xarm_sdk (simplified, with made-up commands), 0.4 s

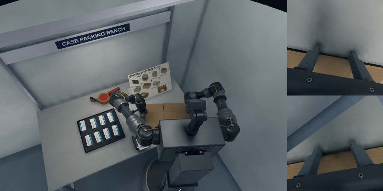R 447 -228 22, -1 -34 -94, -100 4 0, 60. L 465 236 13, -1 -14 -99, 100 -4 0, 60. Base. Camera -382 319 1649, 55 -5 -83, -6 -100 2
right.set_servo_cartesian([446.7, -227.7, 22.4, 179.9, -19.8, -92.1])
right.set_gripper_position(463)
left.set_servo_cartesian([464.7, 235.9, 13.4, 180.0, 7.9, 87.6])
left.set_gripper_position(466)
base.move(0.0, 0.0, 0.0)

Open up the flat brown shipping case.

right.set_servo_cartesian([447.4, -220.0, 25.0, 179.9, -19.9, -92.1])
left.set_servo_cartesian([464.5, 228.0, 13.0, 180.0, 7.9, 87.5])
base.move(0.2, 0.0, 0.0)
